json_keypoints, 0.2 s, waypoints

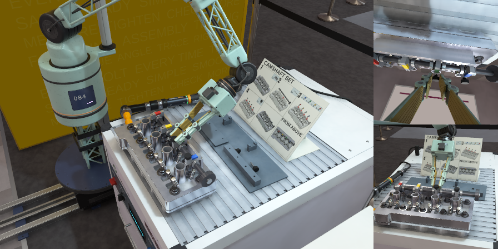R 753 218 193, 0 -82 -57, 100 0 0, 24. Camera 1572 -217 995, -67 39 -63, 50 87 0
{"arm": {"points": [752.5, 317.4, 260.6, 730.8, 218.4, 192.6, 775.0, 218.5, 192.8]}}

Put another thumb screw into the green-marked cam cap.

{"arm": {"points": [752.9, 317.2, 259.0, 724.6, 218.4, 190.8, 781.1, 218.6, 190.6]}}
